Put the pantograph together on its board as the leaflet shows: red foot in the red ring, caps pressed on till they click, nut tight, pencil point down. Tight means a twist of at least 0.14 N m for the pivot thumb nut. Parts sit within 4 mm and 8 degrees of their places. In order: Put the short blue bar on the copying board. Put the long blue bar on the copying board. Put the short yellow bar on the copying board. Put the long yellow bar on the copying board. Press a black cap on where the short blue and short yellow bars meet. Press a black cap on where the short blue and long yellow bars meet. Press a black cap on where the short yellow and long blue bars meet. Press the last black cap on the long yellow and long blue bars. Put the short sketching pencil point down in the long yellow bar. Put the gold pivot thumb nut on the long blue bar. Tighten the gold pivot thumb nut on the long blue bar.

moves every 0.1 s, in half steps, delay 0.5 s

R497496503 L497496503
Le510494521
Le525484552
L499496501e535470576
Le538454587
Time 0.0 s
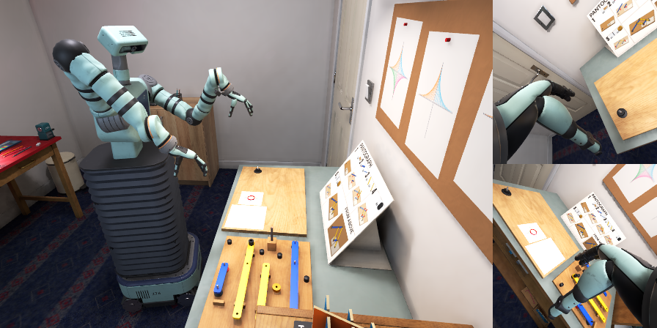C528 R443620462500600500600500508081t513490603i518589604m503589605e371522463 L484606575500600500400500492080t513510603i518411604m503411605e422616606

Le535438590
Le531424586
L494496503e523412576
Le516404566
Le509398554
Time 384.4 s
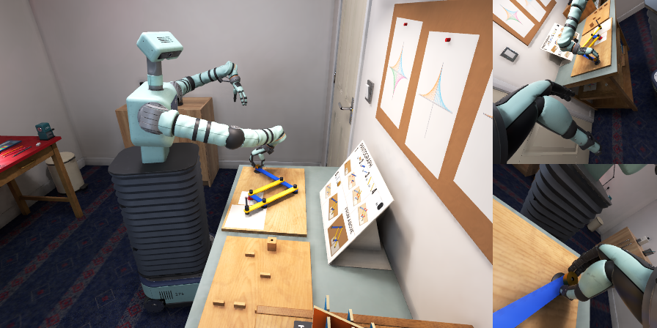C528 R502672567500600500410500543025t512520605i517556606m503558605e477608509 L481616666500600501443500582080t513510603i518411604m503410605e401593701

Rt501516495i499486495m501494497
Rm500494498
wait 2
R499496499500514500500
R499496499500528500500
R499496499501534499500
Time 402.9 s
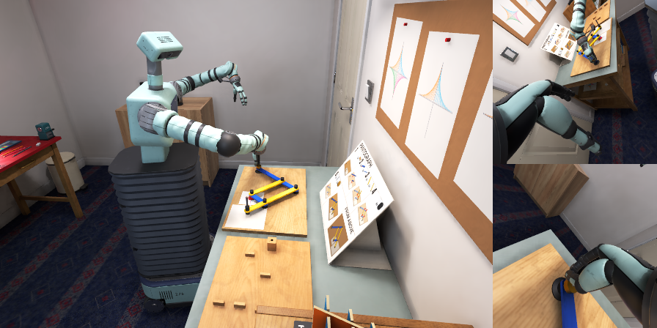C528 R501672570500600501504499600000t519541599i517543603m504549605e474604483 L481616666500600501443500582080t513510603i518411604m503410605e401593701

R501500490500516500500t498517491i499482491m501485493
hold
hold
Rt498518490i499481490
hold
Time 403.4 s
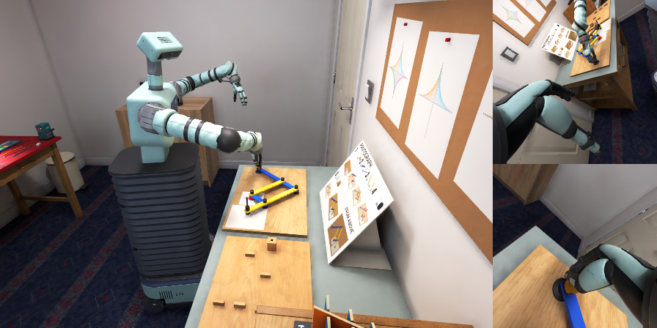C528 R502672570500600500531499595000t519541600i517542604m503549606e475600482 L481616666500600500443500582080t513510603i518411604m503410605e402593701

Ri499480490m504488494
R498498490t498518489m504487494
R496496496
R492496500t498519489
R489496503i499480489
R490496502
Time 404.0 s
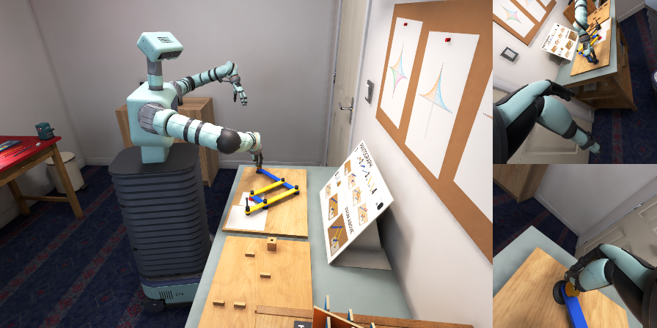C528 R502672570500600501535499594000t519541601i517543605m500546605e474600481 L481616666500600500443500582080t513510603i518411604m503410605e402593701

Ri498479489
Rt498520488m499493496
hold
Rt498520488
R501498496t497515492i498485492m499499499
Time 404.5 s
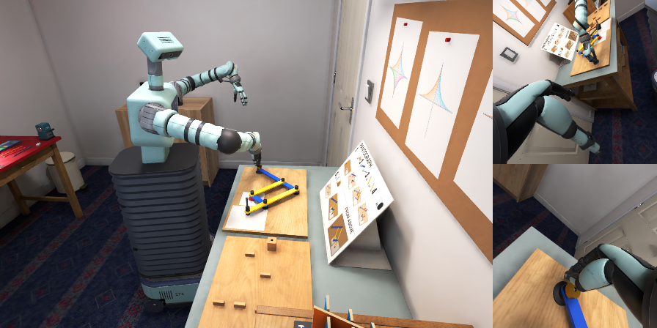C528 R501671570500600501535499594000t519541601i517542605m505543605e475600482 L481616666500600501443500582080t513510603i518411604m503410605e401593701

Rt493495501i500504500m499514503
Rt492473503i500525501m499531504
Rt493467503i501528500m500532502
Rt496473502i500523500m500521500
hold
hold
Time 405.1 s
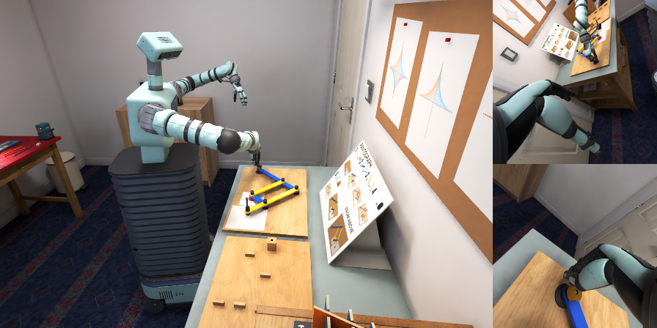C528 R500671571500600501535499594000t521540601i518541605m504537602e475601482 L481616666500600501443500582080t513510603i518411604m503410605e402593701

hold
hold
hold
hold
R503498494500510500500t500503500i500498499m500497500
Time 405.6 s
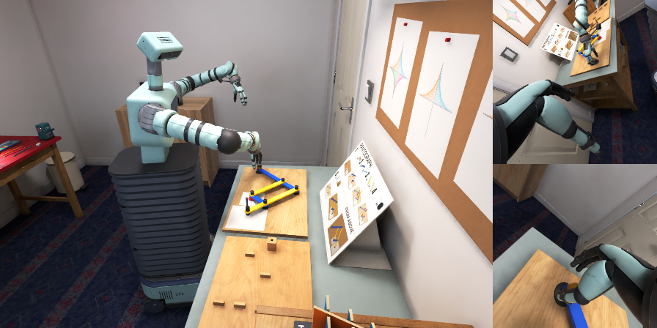C528 R501671570500600500535500594050t513509605i518570606m503571605e475600482 L481616666500600501443500582080t513510603i518411604m503410605e401593701

R508498489500518500500t500505500i500497499m500495500
R511496486500522500500i500496500m500495500
R508498486500524500500t500504500i500495500m500495500
R507500487500522500500t500504500
R508498489500522500500t501509499i500494500m500497500
R504498493499526499500t500501500i500499500m500499500
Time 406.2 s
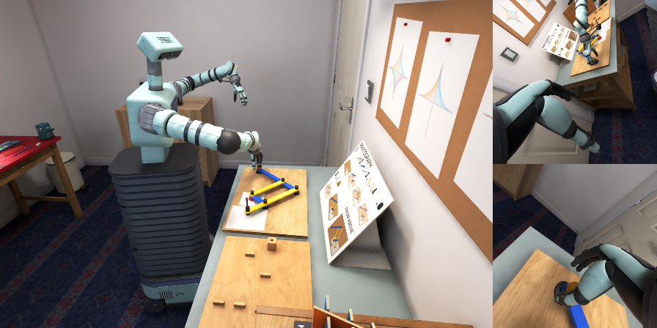C528 R502671570500600500540500592050t513508605i518570605m503571605e474601482 L481616666500600501443500582080t513510603i518411604m503410605e401593701

R500498497499530499500t500506499i500496500m500497500
R500498500501532499500t500498500i500501500m500500501
R500498500501530499500t500498500m500501500
R500498497500530500500m500501500
R497498497500532500500
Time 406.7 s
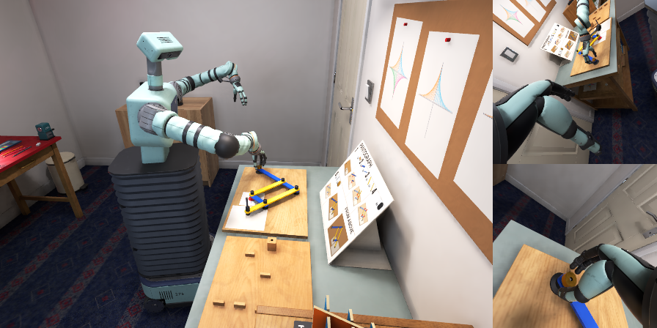C528 R505672567500600500559500581035t513516604i518563605m503564605e473604480 L481616666500600501443500582080t513510603i518411604m503410605e401593701

R499498499499530499500
R499498499499528499500e502508516
R499498499501518499500
hold
hold
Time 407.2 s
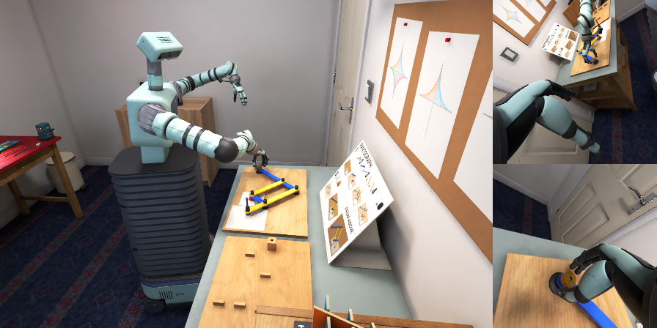C528 R505672567500600500580500560036t513515604i518563605m503564605e472609481 L481616666500600501443500582080t513510603i518411604m503410605e401593701

hold
R496498499
R494498497
hold
hold
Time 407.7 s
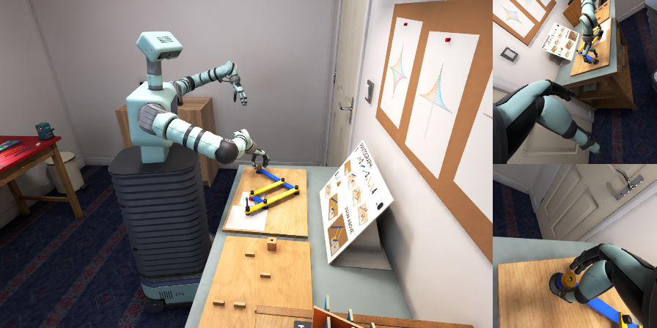C528 R505672567501600500589499545036t513515604i518564605m503564605e472611483 L481616666500600501443500582080t513510603i518411604m503410605e401593701

hold
Rt500506500i500495500m500494500
Rt500511500i500489500m500489500
Rt500509500i500491500m500491500
Rt500507499i500495499m500498499
Rt501516495i499491497m500497498
Rt503526490i499485494m500494497
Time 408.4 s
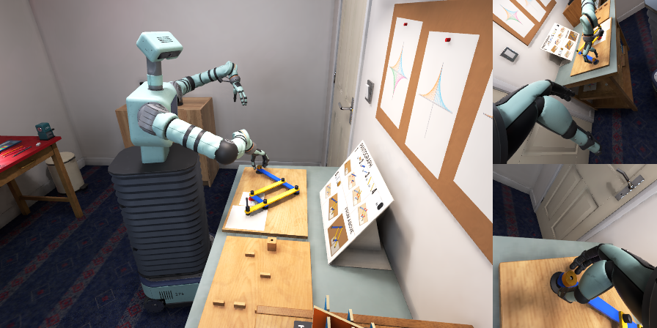C528 R505672567501600500589500545034t513516604i518563605m504563605e472611483 L481616666500600501443500582080t513510603i518411604m503410605e401593701

Rt503526489i499484494m500493497
Rt504527489i499482493m500492497
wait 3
R499496499500510500500
R501494499500520500500
R501494499500524500500
R500496500500522500500
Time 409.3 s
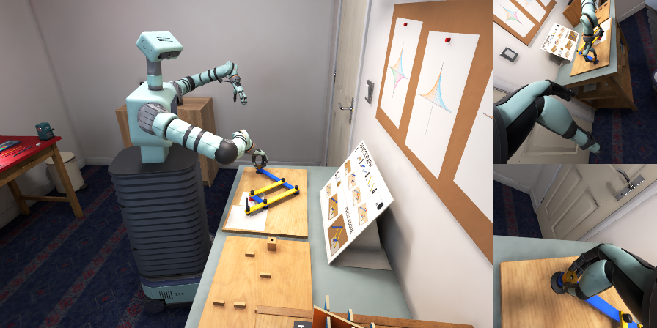C528 R505672567500600500589500546016t512525604i517554605m503553604e472612483 L481616666500600501443500582080t513510603i518411604m503410605e401593701

R500496497t508528488
R500494497499504499500
hold
hold
R500496497500512500500
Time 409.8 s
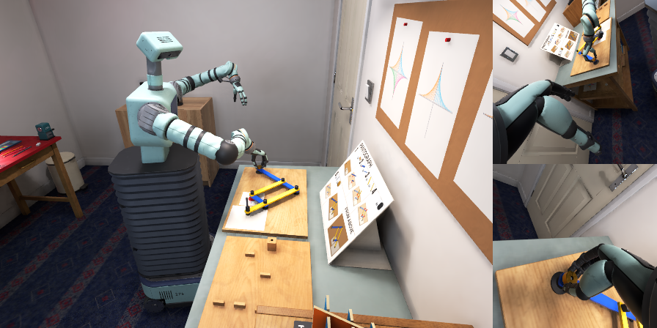C528 R505672567500600500594500533016t509525604i518553605m503553604e472613485 L481616666500600501443500582080t513510603i518411604m503410605e401593701

R500496497500520500500
R500496497501524499500t510528488m501492497
R500496494501522499500
R500496494500514500500
Ri499485494m500490496
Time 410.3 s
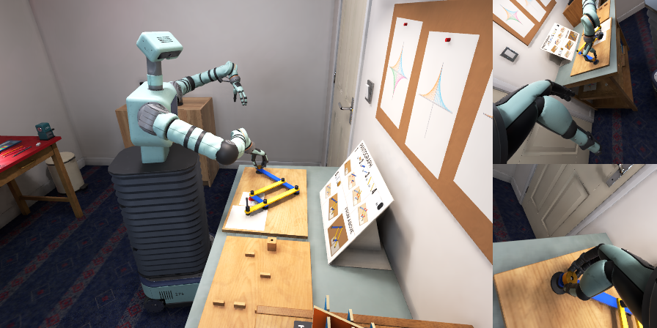C528 R505672567500600499596500529016t509525604i518553605m503554604e472614486 L481616666500600501443500582080t513510603i518411604m503410605e402593701

hold
hold
R501496493t507532484i499481492m500488495
R501496490t507534482i499480491m501487494
hold
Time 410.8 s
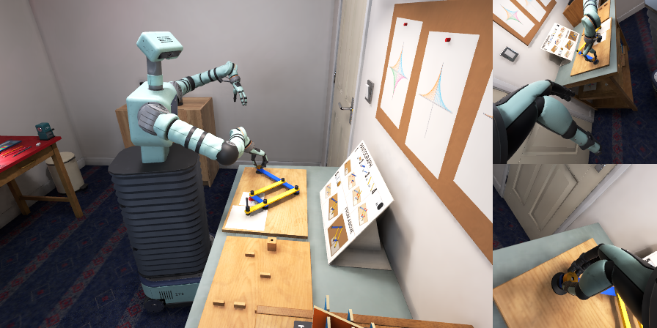C528 R505672567500600500599500513015t512525604i518552604m503555605e472616490 L481616666500600501443500582080t513510603i518411604m503410605e402593701

hold
Rt505527488i498485494m500490496
Rt501510497i499495498m499496499
Rt500499500i500501500m499500500
Rt500499500i500501500m500501500
Rt500499500i500501500m500502500
Rt500499500i500501500m500503500
Rt499495500i500505500m500505500
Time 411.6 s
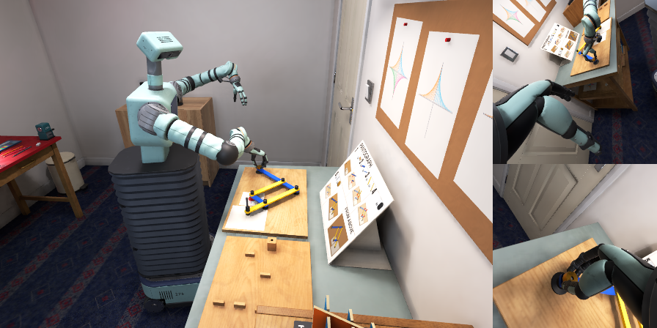C528 R505672567500600500599500513015t513525604i519552605m504554605e472616489 L481616666500600500443500582080t513510603i518411604m503410605e402593701

Ri499506500
R499498499i498506500
Ri499502500
Ri499500500
hold
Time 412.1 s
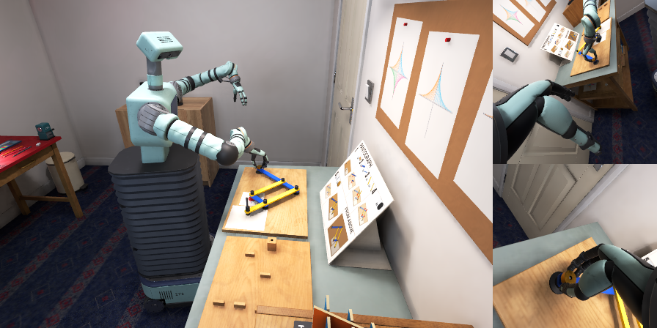C528 R505672566500600500599500512024t514521604i520556605m503558605e472616489 L481616666500600501443500582080t513510603i518411604m503410605e402593701

hold
R497496497500510500500t500501500e504498510
R496496499500518500500
R497496500500520500500
R497498500500520500500
R499498499500514500500
hold
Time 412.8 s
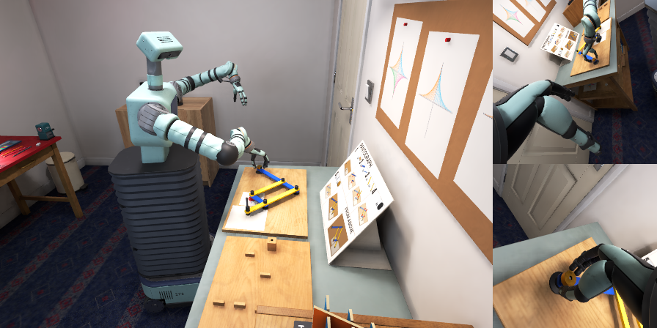C528 R505672566500600500599500512031t513517604i518561605m503561605e472616489 L481616666500600501443500582080t513510603i518411604m503410605e401593701

hold
hold
Rt499505500i500495500m500495500
Rt499510500i500490500m500490500
Rt500509498i500496499m500498499
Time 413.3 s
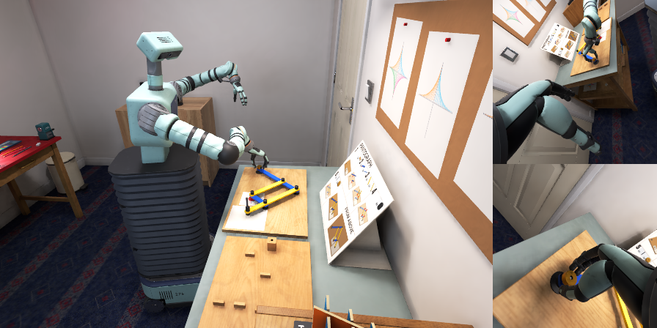C528 R505672567500600500600500496030t513518604i518561605m503561605e472617493 L481616666500600501443500582080t513510603i518411604m503410605e401593701

Rt502521493i499488496m500495498
Rt504532485i499480492m500492496
Rt505534483i499478491m500490496
Rt505534483i500477490m501490496
R500496497i501476490
hold
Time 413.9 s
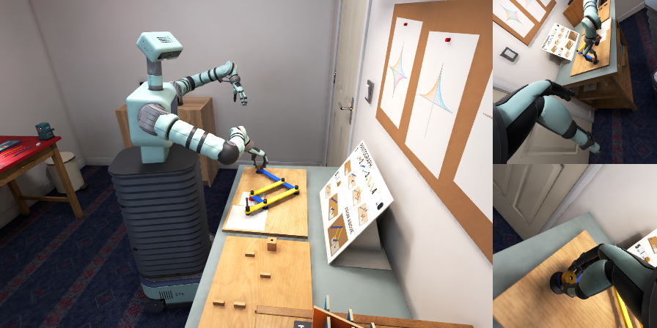C528 R505672567500600500600500495019t512523605i518556605m503554605e472617493 L481616666500600501443500582080t513510603i518411604m503410605e401593701

Rt505534482
hold
R499496499499504499500
R499496499499512499500
R499496499500516500500
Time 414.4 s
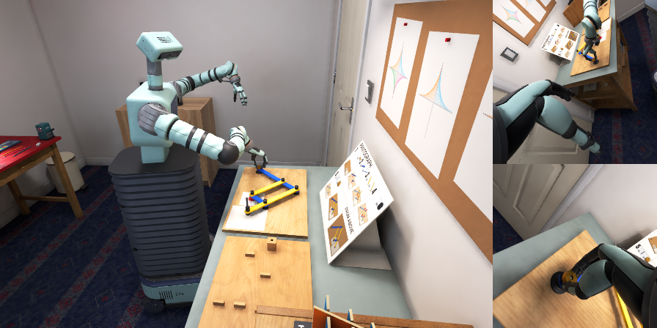C528 R505672567499600500600500495015t512525604i513554604m503553604e472617493 L481616666500600501443500582080t513510603i518411604m503410605e402593701

R500494497501518499500
R500494497501518499500
R500494497500518500500
R500494497500514500500
hold
R499494496
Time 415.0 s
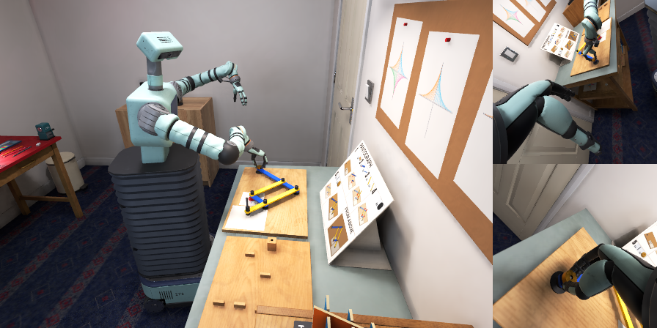C528 R505672567500600499599500488015t511526604i515555605m504553604e472618495 L481616666500600501443500582080t513510603i518411604m503410605e402593701

hold
Rt509533484i502478491
Rt504518494i501489496m500495498
Rt499500500i501500500m500499500
Rt500499500i501501500m500501500
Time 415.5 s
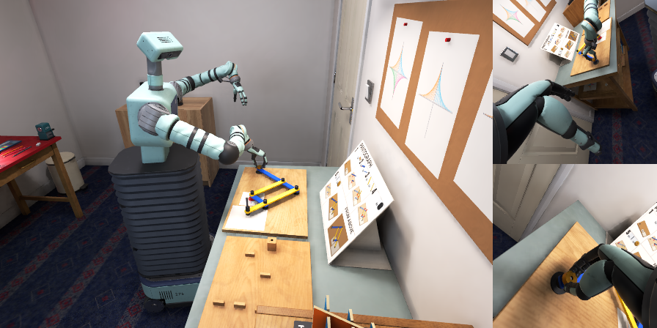C528 R505672567500600500597500476015t509526604i515554604m504553604e472620498 L481616666500600501443500582080t513510603i518411604m503410605e402593701

Rt500499500i499502500m500502500
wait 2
Rt500501499m500499500
Ri500499500
Ri500497500
Rt504501500i503501500m500501500
Rt505507499i503498499m499500500
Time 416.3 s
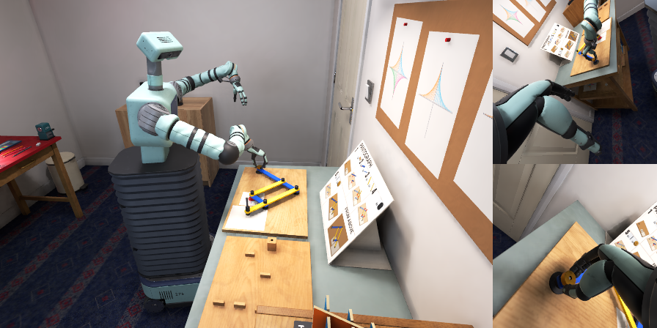C528 R505672566500600500597500475021t509523604i515557605m504555604e472619498 L481616666500600501443500582080t513510603i518411604m503410605e401593701

Rt505517496i502492498m500496499
Rt505528489i500484494m500492497
Rt506533484i499480492m500490496
Rt506533483i499479491
Rt507533483i500478491m501490496
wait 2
R500498497500508500500t507534482
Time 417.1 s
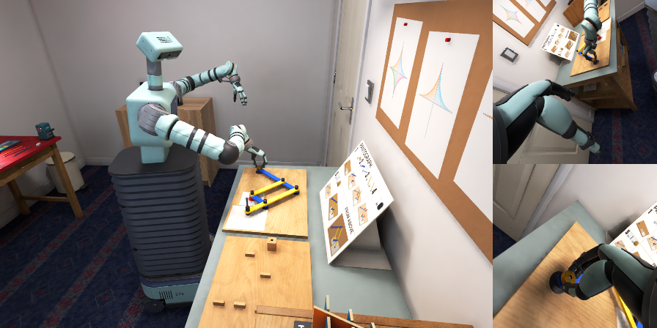C528 R505672566500600500597500475016t511526604i517555604m504553604e472619498 L480616666500600501443500582080t513510603i518411604m503410605e402593701

R501498499500514500500
R501498499500514500500
R500498497500512500500
R500498497500508500500
hold
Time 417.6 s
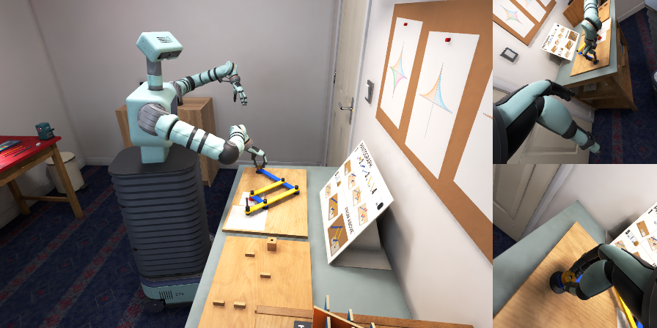C528 R505672566500600500597500475015t510526604i515555604m504553604e472619498 L481616666500600501443500582080t513510603i518411604m503410605e402593701

hold
R499498499500508500500
R499500499500514500500t511534482
R497500497501516499500
R497500497500516500500
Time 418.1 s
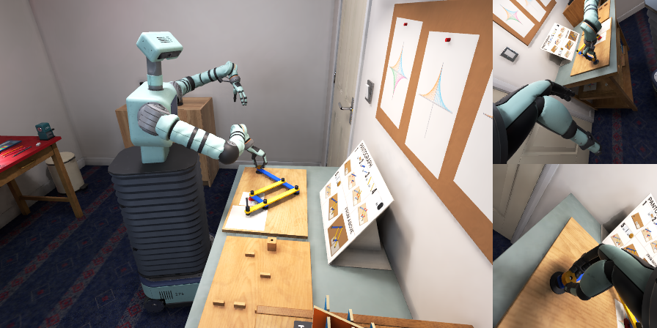C528 R505672567500600500594500465015t508526603i516554604m504553604e472620500 L481616666500600501443500582080t513510603i518411604m503410605e402593701

hold
hold
hold
R496498496500506500500
R496498496500510500500t514534482m500489495
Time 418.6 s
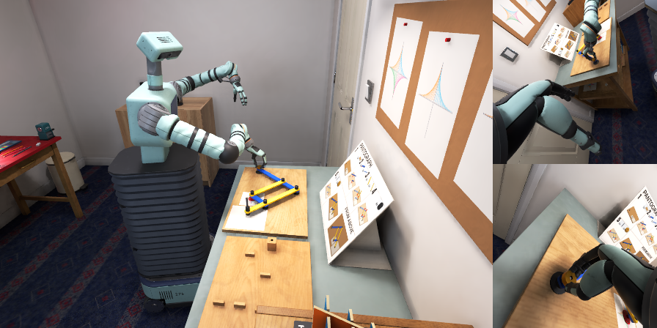C528 R505672567500600500590500456015t507526603i516554604m504553604e472621502 L481616666500600501443500582080t513510603i518411604m503410605e402593701

R496498496500510500500
R494498494500510500500
hold
hold
Rt511526489i500483494m500491497
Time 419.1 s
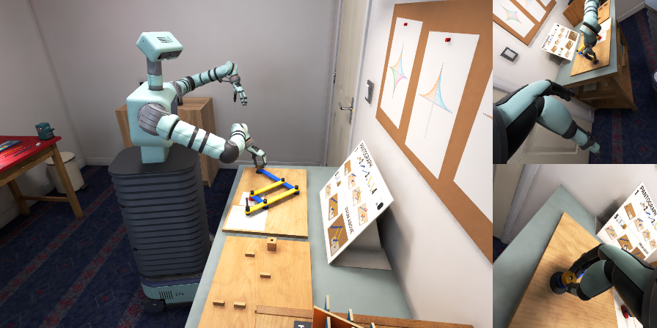C528 R505672567500600499588500452014t506527603i516554604m504553604e472621504 L481616666500600501443500582080t513510603i518411604m503410605e402593701

Rt504510498i500494499m500497499
Rt500499500i500501500m500501500
Rt500499500m500501500
Rt500498500i499501500m500502500
Rt500498500i499501500m500502500
Rt501493500i500505500m500506500
Rt503493500i501507500m500505500
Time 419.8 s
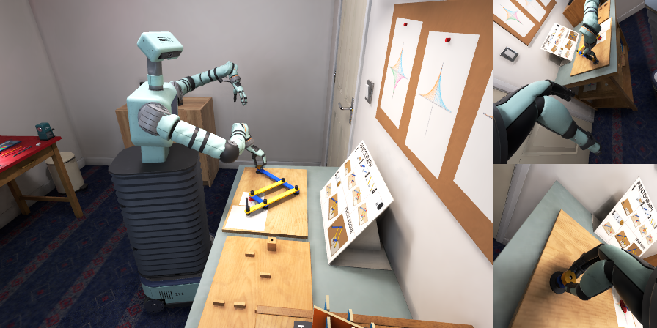C528 R505672566500600499586500448016t508526603i517555605m504554605e472621505 L481616666500600501443500582080t513510603i518411604m503410605e401593701

Rt504495500i501507500
Ri501502500
Ri501498500
Rt502500501
hold
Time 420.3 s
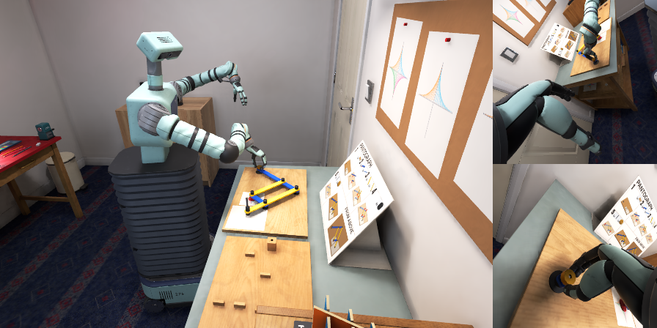C528 R505672566500600499585500448024t508522604i516559605m504557605e471622505 L481616666500600501443500582080t513510603i518411604m503410605e402593701

Ri500499500
hold
R499496499501498499500
R500496500501488499500
R500496500500478500500
R501496499500470500500
R499496499500466500500e504486476
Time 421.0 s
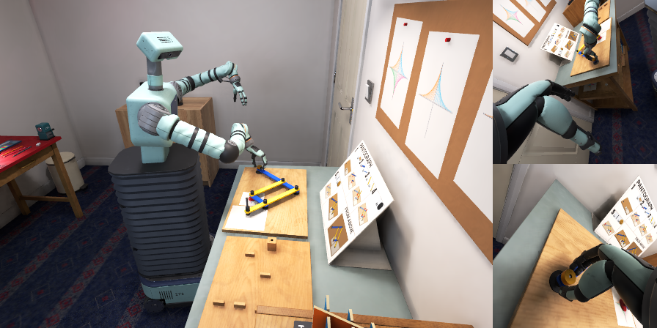C528 R505672566500600499585500448032t513517605i518562605m504561605e472622505 L481616666500600501443500582080t513510603i518411604m503410605e402593701

R499496499500466500500
R499496499500466500500
R499498499501466501500
R500496497501466501500
R499496496501466499500
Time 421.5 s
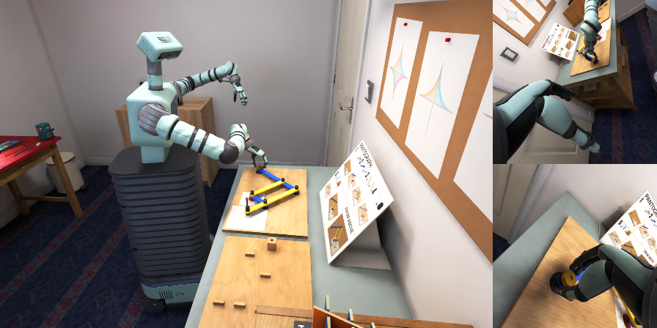C528 R505672567500600499595500467031t513517605i518562605m504561605e472620500 L481616666500600501443500582080t513510603i518411604m503410605e401593701

R497496497501466499500
R497498497500466500500
R497498497501466501500
R499498499501466501500
R499498499500466500500
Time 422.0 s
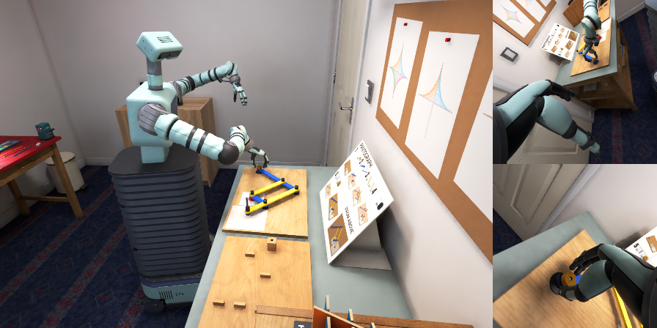C528 R505672567500600499600500497031t513517605i518562605m504561605e472618494 L481616666500600501443500582080t513510603i518411604m503410605e401593701

R499498499500464500500e503480480
R497496497501464501500
R499496496501466501500
R500496497501466499500
R499498499501466499500
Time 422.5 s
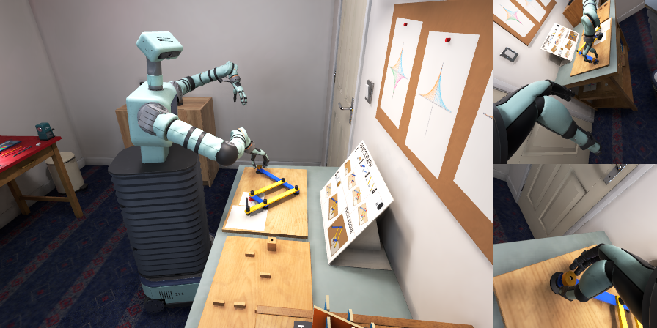C528 R505672567500600499596500529031t513517605i518562605m504561605e472615487 L481616666500600501443500582080t513510603i518411604m503410605e401593701

R497498497500468500500
R497498497501482501500
R499496499501494501500
hold
hold
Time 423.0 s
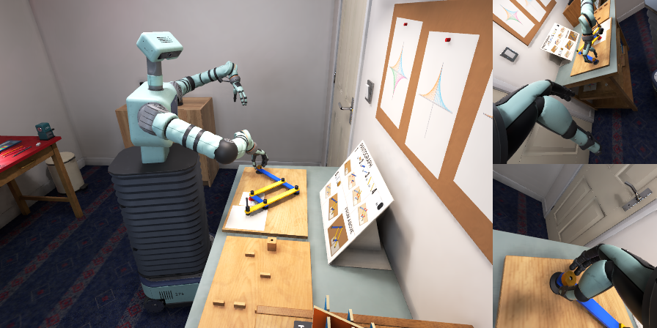C528 R505672567501600500580499560031t513517605i518562605m504561605e472610481 L481616666500600501443500582080t513510603i518411604m503410605e401593701

Rt500503500i500498501m500498501
Rt500509500i500493501m500493501
Rt500511500i500488500m500490500
Rt501510498i500493498m500496499
Rt502522492i499487495m500494497
Rt504534483i499479491m500490495
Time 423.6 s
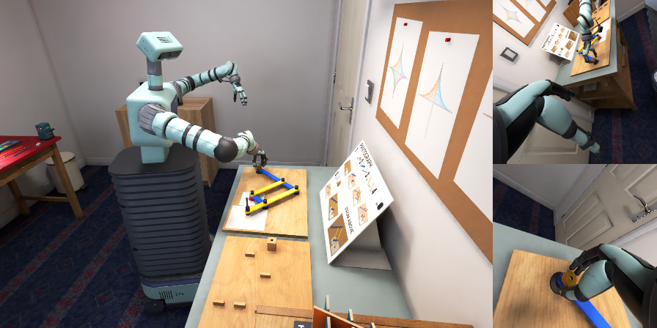C528 R505672567500600500572500569031t513517605i518562605m504561605e472608480 L481616666500600501443500582080t513510603i518411604m503410605e401593701

Rt504535481i499478490m500488494
Rt504535481i498476489m501487494
Ri496478490
hold
Rt505534481
R501496499500502500500
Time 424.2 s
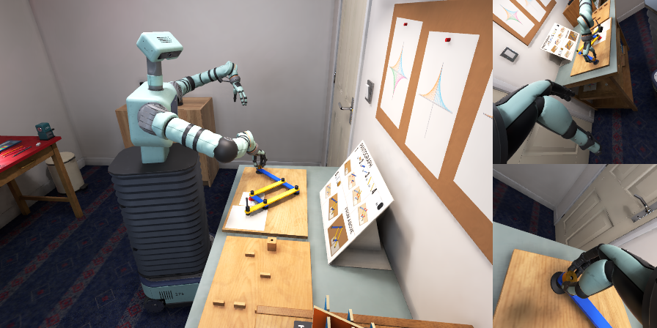C528 R504672567500600500573500569016t513526604i519555605m503555605e472608480 L481616666500600501443500582080t513510603i518411604m503410605e401593701

R503496497500510500500t506534482i499480491
R501496496500520500500
R503496497499524499500
R503496497500524497500t506533483i498480492m500487495
R503496497501524499500
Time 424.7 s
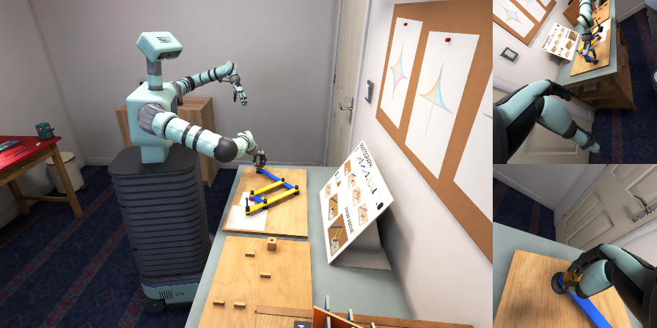C528 R504672567500600500572500569015t512526604i518553605m503555605e472608480 L481616666500600501443500582080t513510603i518411604m503410605e402593701

R503498497500524500500
R501496499500522500500t508531485i493485493
R501496499499520499500t509528487i492487494m501490496
R501496499499514499500t509527488i493488494
Rt511526489i496487495m502490496
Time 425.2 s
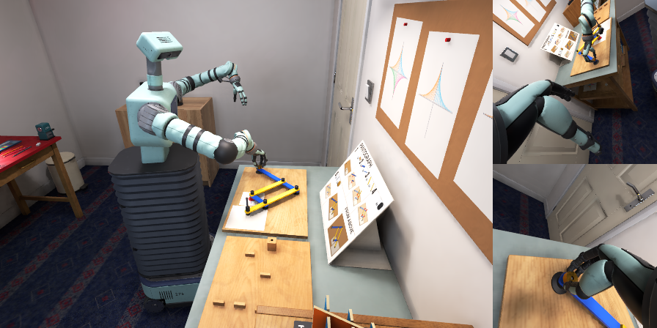C528 R504672567500600500584500555013t510527604i523550604m503554605e471611482 L481616666500600501443500582080t513510603i518411604m503410605e402593701

Rt512525489i497488495
Rt513525489
Re503494503
R503496494500510500500t513527488i497486494
R503496494501518499500t513528487i497485494m501489495
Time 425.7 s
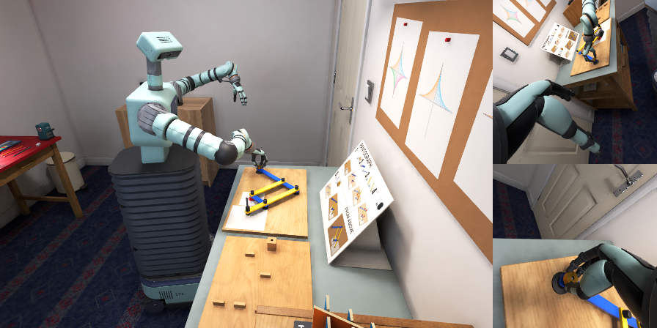C528 R504672567500600500591500541014t508527604i520551604m502555605e471613484 L480616666500600500443500582080t513510603i518411604m503410605e402593701

R503496494500520497500t513529486i497484493m501488495
R503496494499520499500t514529486
hold
R503496494500506500500t516530485i497484493
hold
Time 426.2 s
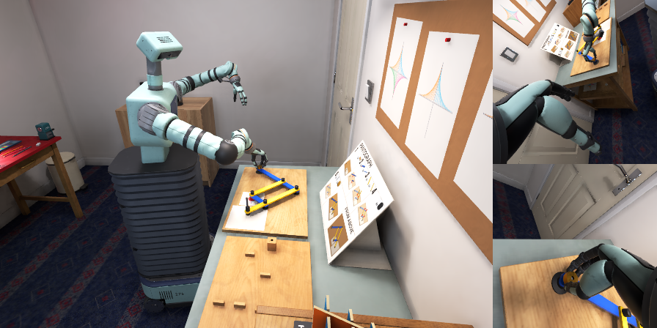C528 R504672567500600500592500538014t509526604i520552605m503555605e472613485 L481616666500600501443500582080t513510603i518411604m503410605e402593701

hold
R503498494499510499500t517530485i496483493
R503498494499518499500
R503498494500522500500t518530484m500486494
R504498493500522500500
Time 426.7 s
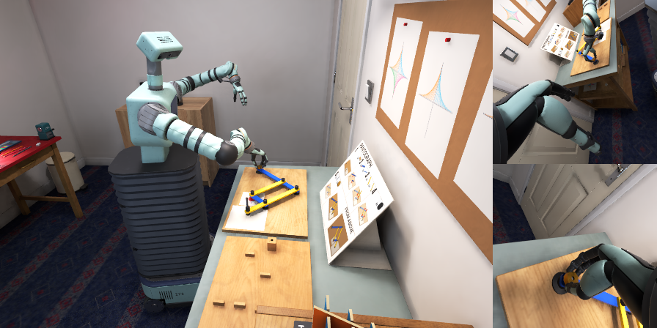C528 R504672567500600500596500528014t507527604i520551604m504556605e472615486 L481616666500600500443500582080t513510603i518411604m503410605e402593701

R503498491t510528486i497484493m500483493
Rt493512495m500490496
R494494492t490505500i499491496m501492498
Rt490503501i499492497
Rt490481509i500506503m500502502
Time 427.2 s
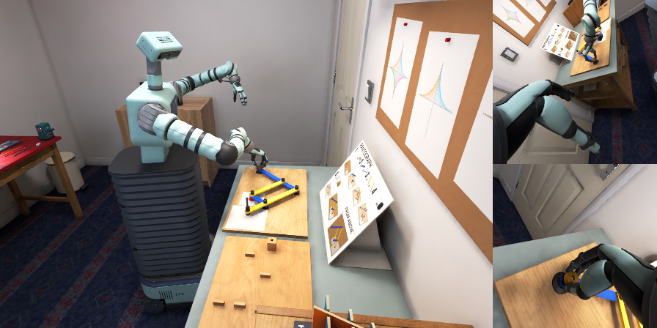C528 R504672568500600500598500519012t515529603i520550604m504556606e472616488 L480616666500600500443500582080t513510603i518411604m503410605e402593701

hold
R497496497m499502501
R501494499t491486504
R501490501t489485504
R501484501t487485503m500499500
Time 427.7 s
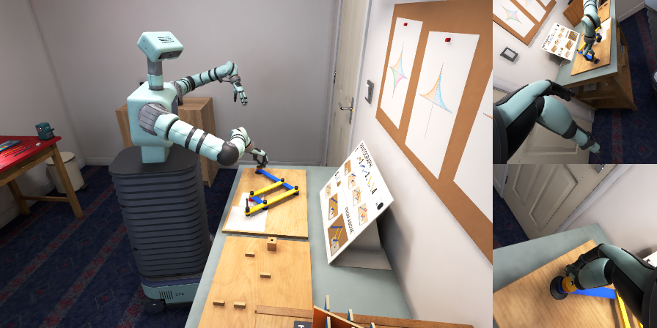C528 R506672567500600500599500513000t525548597i518545603m504548604e472616489 L481616666500600501443500582080t513510603i518411604m503410605e401593701

R500480500t486486502
R497480497t486489501e506484503
R499482496t488495499
Rt501504499
Rt506507500
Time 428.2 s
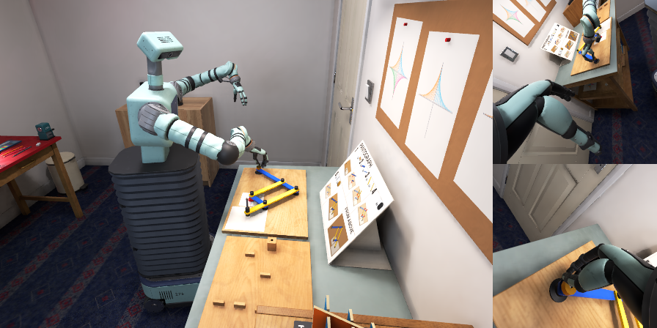C528 R506671568500600500599500513003t520535603i518550606m503551606e472616490 L481616666500600500443500582080t513510603i518411604m503410605e401593701

Rt507506500
Rt504504500
Rt502498500i500504500m500504500
Rt501491500i500510500m500510500
Rt500486500i500514500m500515500
